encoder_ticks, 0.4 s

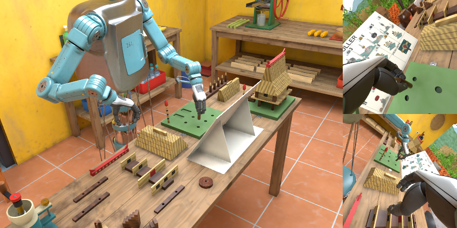R joints -27 36 37 125 77 -85 -49, 269 -382 973, 0 0 -100, 65 76 0, 52, tips 15 13 124, 24 80 126, 6 80 125. L joints 30 5 -44 79 25 -59 -5, 473 -14 856, -1 0 -100, -70 72 0, 8, tips 16 -36 124, 23 -59 125, 7 -58 125. Torso joints 412. Base. Camera 894 -1337 1641, -35 79 -50, 93 37 -5
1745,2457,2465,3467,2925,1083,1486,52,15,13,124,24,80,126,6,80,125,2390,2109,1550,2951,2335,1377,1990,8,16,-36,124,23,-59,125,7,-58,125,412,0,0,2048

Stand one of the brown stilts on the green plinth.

1745,2457,2466,3467,2926,1083,1485,52,15,13,124,24,80,126,6,80,125,2403,2049,1533,2846,2303,1444,1990,0,16,-47,121,22,-53,123,6,-52,123,412,0,0,2048
